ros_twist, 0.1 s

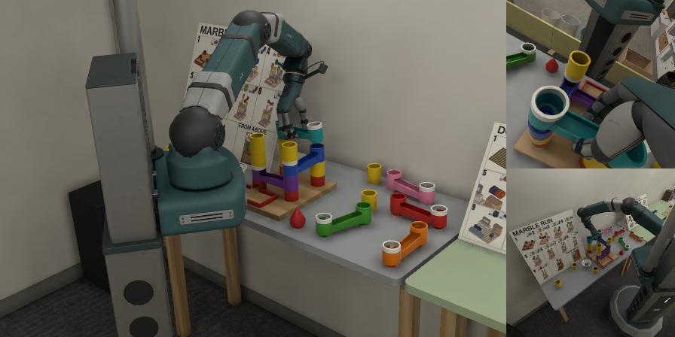R 373 440 171, 29 -13 -95, -82 -54 -18, 26, tips 15 25 124, 21 65 125, 4 67 126. Base. Camera -5 -1346 855, 12 91 -40, 99 -16 -6

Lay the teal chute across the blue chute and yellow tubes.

twist: {linear: {x: 0.002, y: 0.002, z: -0.015}, angular: {x: -0.07, y: 0.07, z: -0.03}}
gripper: {position: 0.011}
thumb: {thumb_x: 0.000, thumb_y: 0.000, thumb_z: 0.000}
index: {index_x: 0.000, index_y: 0.000, index_z: 0.000}
middle: {middle_x: 0.000, middle_y: 0.000, middle_z: 0.000}
cmd_vel: {linear: {x: 0.000, y: 0.000}, angular: {z: 0.00}}
